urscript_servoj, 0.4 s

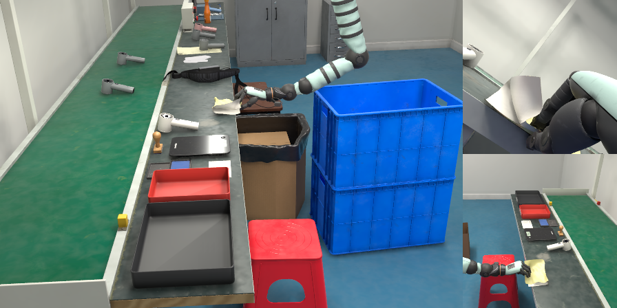R joints -1 -25 95 1 15 0, 402 17 11, 75 0 -66, 66 0 75, 0, tips 15 36 126, 21 51 126, 5 52 126, -11 49 123, -28 49 109. Torso joints 267. Base. Camera 463 2209 792, -1 -91 -42, -100 3 -4
servoj([-0.0221, -0.4283, 1.6627, 0.0221, 0.2602, 0.0060])
rq_move(254)
set_thumb([0.015, 0.036, 0.126])
set_index([0.021, 0.051, 0.126])
set_middle([0.005, 0.052, 0.126])
set_ring([-0.011, 0.049, 0.123])
set_little([-0.028, 0.049, 0.109])
set_torso([0.267])
set_base([0.000, 0.000, 0.0000])

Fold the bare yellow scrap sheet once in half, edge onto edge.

servoj([-0.0189, -0.4234, 1.6450, 0.0182, 0.2690, 0.0057])
rq_move(255)
set_thumb([0.017, 0.054, 0.120])
set_index([0.020, 0.042, 0.122])
set_middle([0.005, 0.047, 0.124])
set_ring([-0.011, 0.046, 0.121])
set_little([-0.029, 0.048, 0.109])
set_torso([0.291])
